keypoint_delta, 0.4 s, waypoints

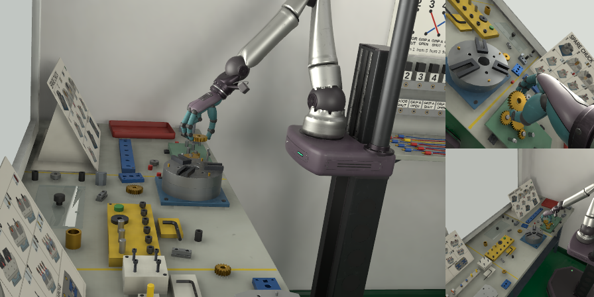R -14 502 1717, 0 100 0, -89 0 -46, 45, tips 16 17 124, 24 77 125, 6 78 125, -10 43 56, -22 42 51. Base. Camera 631, 3 30 95, 99 -11 0

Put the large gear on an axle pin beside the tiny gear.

R482513578487500494513500508t500516497i499492499m500491498r500500500l501499501
